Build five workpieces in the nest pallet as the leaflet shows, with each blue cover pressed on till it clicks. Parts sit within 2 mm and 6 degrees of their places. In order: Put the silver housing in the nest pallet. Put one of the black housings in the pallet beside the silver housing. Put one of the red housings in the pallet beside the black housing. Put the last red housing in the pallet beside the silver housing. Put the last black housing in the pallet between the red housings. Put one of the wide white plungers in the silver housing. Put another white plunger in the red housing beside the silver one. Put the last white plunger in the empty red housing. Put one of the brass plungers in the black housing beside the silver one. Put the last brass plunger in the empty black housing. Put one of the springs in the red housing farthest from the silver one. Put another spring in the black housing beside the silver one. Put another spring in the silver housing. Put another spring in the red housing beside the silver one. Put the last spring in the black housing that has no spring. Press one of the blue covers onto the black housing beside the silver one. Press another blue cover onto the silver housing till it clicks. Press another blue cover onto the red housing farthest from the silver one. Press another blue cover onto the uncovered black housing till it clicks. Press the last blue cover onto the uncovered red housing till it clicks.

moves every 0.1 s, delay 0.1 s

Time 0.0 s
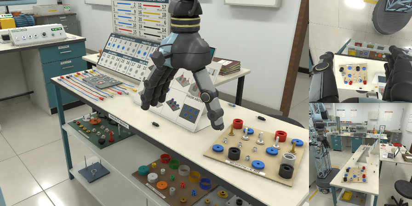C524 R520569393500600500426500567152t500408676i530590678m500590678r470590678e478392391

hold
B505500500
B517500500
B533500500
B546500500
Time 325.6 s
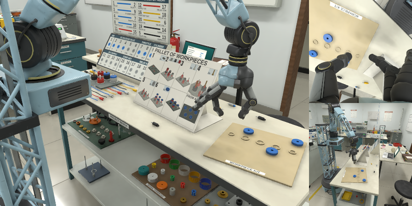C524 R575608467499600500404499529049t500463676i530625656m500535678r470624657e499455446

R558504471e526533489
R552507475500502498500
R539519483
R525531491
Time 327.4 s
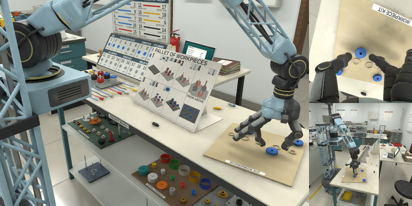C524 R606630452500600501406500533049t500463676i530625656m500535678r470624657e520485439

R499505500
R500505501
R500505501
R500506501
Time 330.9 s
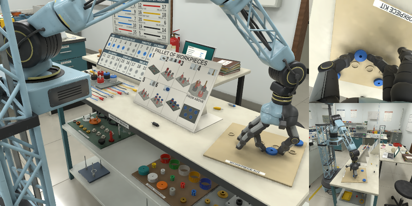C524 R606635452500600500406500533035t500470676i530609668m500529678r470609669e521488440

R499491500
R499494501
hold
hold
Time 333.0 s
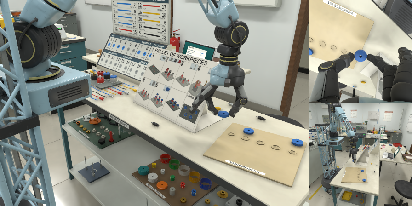C524 R562608475501600500404501528035t500470676i530610668m500529678r470610668e493449452

R433498553500496501500t500506499i500493504m500492498r500492505
R434498556500496501500i500493504m500491497r500492505
R436497556500495501500t500507498i500493504r500493504
R439497556500495501500i500493503
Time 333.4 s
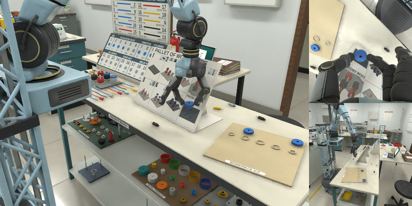C524 R534607497501600500403501522034t500470676i530603672m500528678r470603673e481439466

R444498555500495502500m500491498r500497501
R449499554500495502500i500496502r500497501
R452500554501495501500
R453500555501496501500r500497501
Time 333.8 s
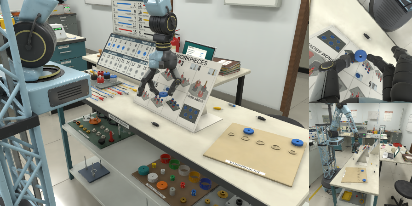C524 R513606517501600500401501516034t500470676i530596675m500528678r470598675e471435480

R453500555500496501500
R455501554500495501500
R455503553501495500500
R455504554501496500500
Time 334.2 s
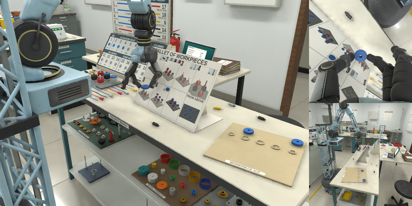C524 R491607543500600499400500509034t500471676i530595676m500528678r470595676e464435495

R454504556500496501500
R454503558500495501500
R453502563501495500500
R453501568501495500500
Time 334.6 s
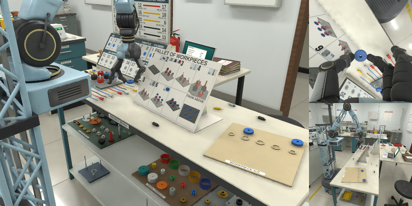C524 R472608566500600499400500503034t500471676i530595676m500528678r470595676e458439510

R456502571501495500500
R460502573501495501500
R461501574501495501500e484524542
R461501575501496500500e482526543
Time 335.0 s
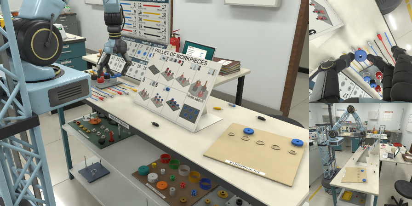C524 R453609595500600500400500496034t500471676i530595676m500528678r470595676e452446527

R460501577501496500500e482530543
R463501575501497500500e484533541
R465501572501497500500
R467500567501497500500
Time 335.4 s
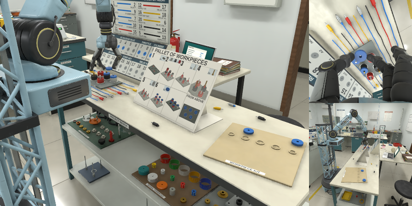C524 R437609627500600499400500490034t500471676i530595676m500528678r470595676e444459546

R470500562501497500500
R474500555
R477501548
R481505540
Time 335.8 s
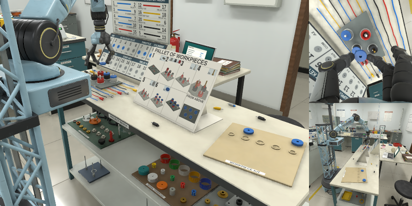C524 R424609653500600499401499486034t500471676i530595676m500528678r470595676e438474560

R485512533
R490518524
R495521513
R499518505
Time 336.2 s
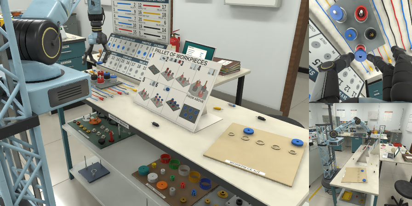C524 R417614668500600499401500486034t500471676i530595676m500528678r470595676e432487569

R501513501
R501507501
R501503501
R501500500
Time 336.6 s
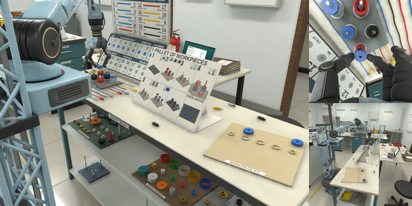C524 R416620670500600499401500486034t500471676i530595676m500528678r470595676e432492571

hold
hold
hold
hold
R500501500500500499500
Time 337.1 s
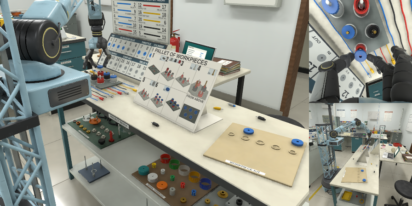C524 R417620670500600500401500486034t500471676i530595676m500528678r470595676e432492571

R500502500
R499503499500500499500
R500502499
R500501499
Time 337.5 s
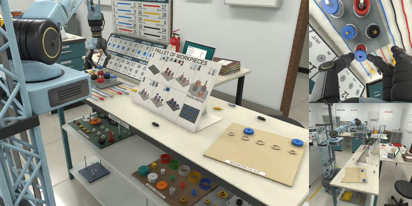C524 R416621670501600500401501487034t500471676i530595676m500528678r470595676e431492572

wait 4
R500501500
hold
R499501500
R499502499
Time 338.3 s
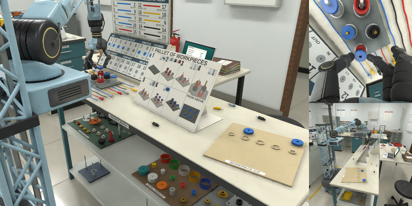C524 R416622670501600500401501486034t500471676i530595676m500528678r470595676e431492572

R499504499
R500505499
R501505500
R500504500
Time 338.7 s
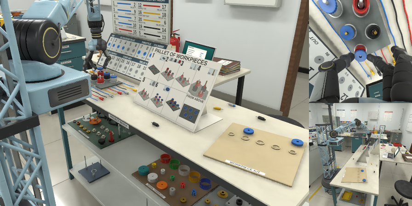C524 R416623669501600500401501486034t500471676i530595676m500528678r470595676e431493572

R500504500
R500504500
R500505500
R500504500
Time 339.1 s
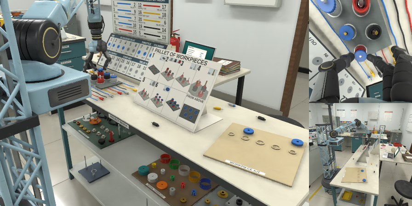C524 R416625669501600500401501486034t500471676i530595676m500528678r470595676e431494573

R500503500
R501502500
hold
hold
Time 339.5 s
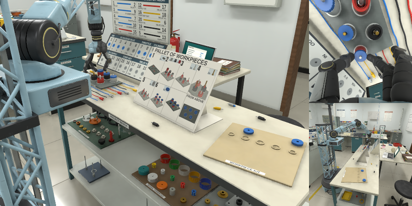C524 R416627669501600500401501486034t500471676i530595676m500528678r470595676e431495573

hold
hold
R500500500
R500501500
R500502500
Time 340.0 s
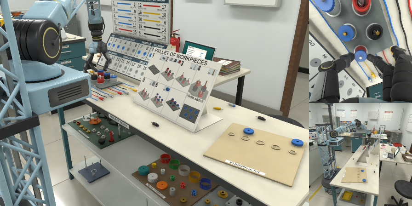C524 R416627670501600500401501486034t500471676i530595676m500528678r470595676e431495573

R500503500
R500503500
hold
hold
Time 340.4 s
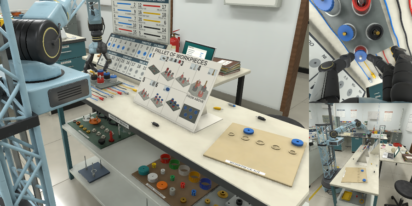C524 R416627670501600500401501487034t500471675i530595676m500528678r470595676e431496573

R500503500
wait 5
R500500500
Rt500504499m500493498
Rt500501500m500498500
Rt500499500m500501500
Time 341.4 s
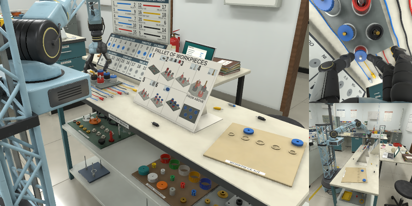C524 R416627670501600500401501486034t500471675i530595676m500528678r470595676e431496573

hold
Rt500499500m500501500
Rt500499500m500501500
Rt500497500m500503500
Rt500493500i500510495m500505500r500510495
Rt500493500i500517491r500519489
Rt500495500i500520488r500520489
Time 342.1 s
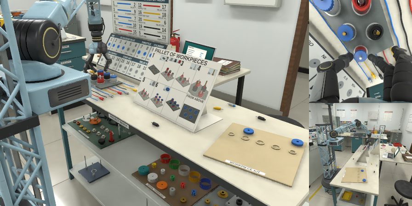C524 R416628670501600500401501486044t500466676i530599674m500533678r470599674e431496573

Rt500498500i500516489r500519487
Ri500513490r500512491
Ri500510492r500508493
Rr500505496
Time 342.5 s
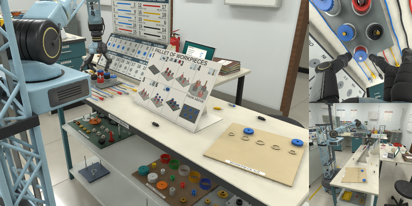C524 R416628670501600500401501486049t500463676i530619661m500535678r470620661e431496573

Rr500503497
hold
Ri500501499
R500499499
R500496500r500501500
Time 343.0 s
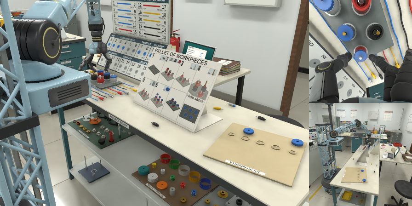C524 R416628670501600500401501486049t500463676i530624658m500535678r470624657e431496573

R501492500
R501486499
R502479497
R502471494
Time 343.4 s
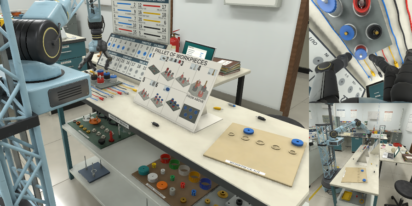C524 R417623669501600500401501486049t500463676i530624657m500535678r470625657e431494573

R504466489
R510469476
R518478462500500500500
R524489449500501500500
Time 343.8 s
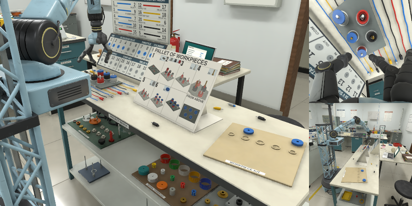C524 R419611662501600500401501486049t500463676i530625657m500535678r470625657e433482566

R529496440499503500500
R533498432499504500500
R536496427499505501500
R538495420499506501500
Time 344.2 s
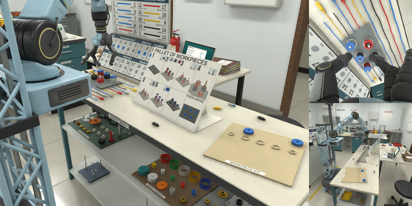C524 R430609640502600501401502490049t500463676i530625657m500535678r470625657e440465552

R539495415499507500500
R542496412499508500500
R546497412499508501500
R551498415499508501500
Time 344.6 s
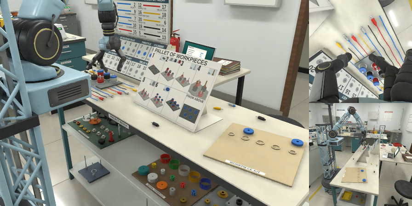C524 R446607606502600501400502500049t500463676i530625657m500535678r470625657e447448532

R552499418498509500500e515479456
R552500422498509500500e512483460
R554501426499509501500e505486469
R559501427499510500500e499488477
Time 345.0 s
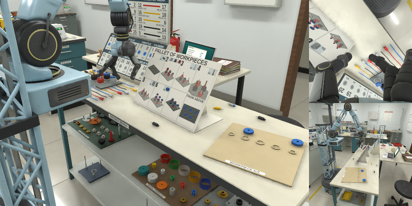C524 R470607567501600501401501513049t500463676i530625657m500535678r470625657e454438513

R561500428499510500500e499492483
R559499434499509500500e506496483
R556497442499508500500e515498480
R554497446499508499500
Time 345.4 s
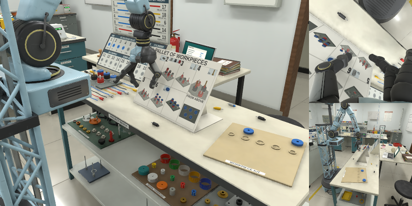C524 R491607542500600501403499525049t500463676i530625657m500535678r470625657e455435503

R553498446499508499500
R553500444499509499500
R555500443499509500500
R554500441499508500500
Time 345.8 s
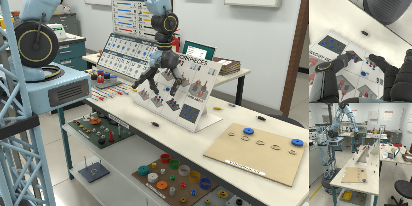C524 R516606516500600501408500538049t500463676i530625657m500535678r470625657e466435491

R557501440500508499500e527510474
R561501438500509499500
R564500438499509500500
R567500437499509500500
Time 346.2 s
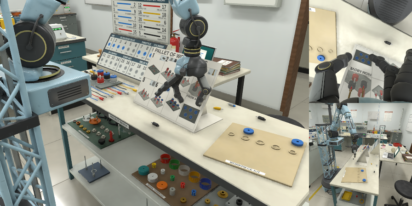C524 R541606490499600501413499549049t500463676i530625657m500535678r470625657e478439479

R571500439500509499500e534523474
R575501443500509499500
R579503452500508499500
R580504461499507499500
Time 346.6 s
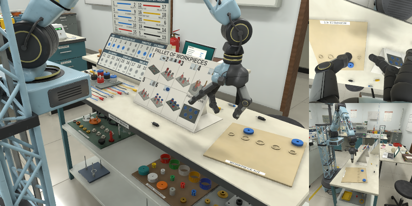C524 R567606468499600501419499559049t500463676i530625657m500535678r470625657e493449467

R578504474499506499500
R573503492499506499500e536543501
R569503505500505498500e533544507
R563502512500504498500
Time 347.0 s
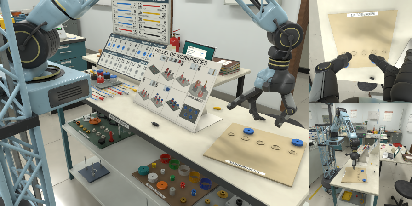C524 R603608456498600501426498567049t500463676i530625657m500535678r470625657e510467462

R558502515500503498500
R554503517
R548513516500501499500
R540525514
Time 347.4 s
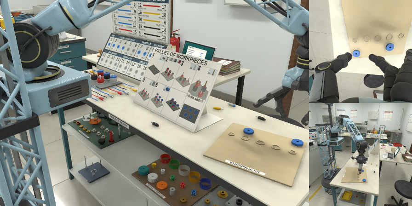C524 R627609461499600501428498569049t500463676i530625657m500535678r470625657e522487464

R524535510
R510538507
R501533505
R500527504
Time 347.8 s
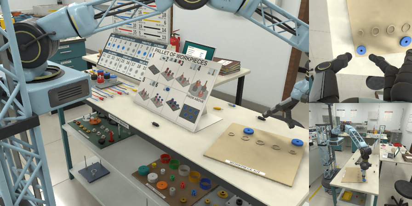C524 R635623464498600501429498570049t500463676i530625657m500535678r470625657e530507465

R500518503
R500511502
hold
R500501501
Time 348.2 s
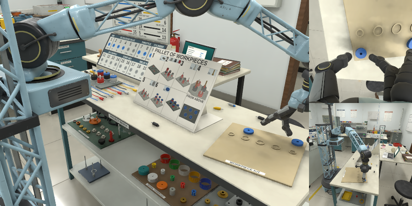C524 R636630465499600501428499570049t500463676i530625657m500535678r470625657e531511465

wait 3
R499500500
R499501500
R499502500
R498503501
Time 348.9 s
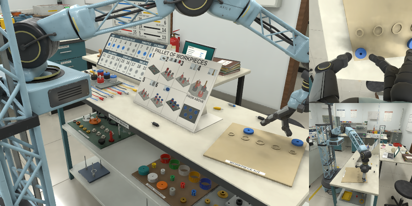C524 R635630465499600501428499570049t500463676i530625657m500535678r470625657e531511465

R499504501
R499505501
R500506501
R500506501
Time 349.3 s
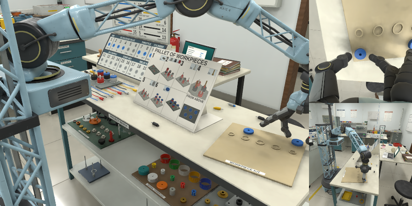C524 R635632465499600501428499570049t500463676i530625657m500535678r470625657e531512465

R500506501
R499505500
R499504500
hold
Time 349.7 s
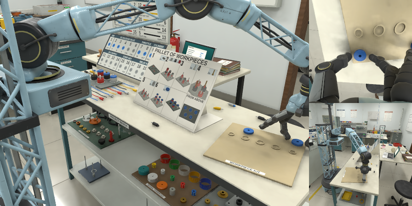C524 R635634466499600501428499570049t500463676i530625657m500535678r470625657e532514465

R500501500
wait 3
R500500500
R501501500t500501500m500498500
Rt500505500m500494500
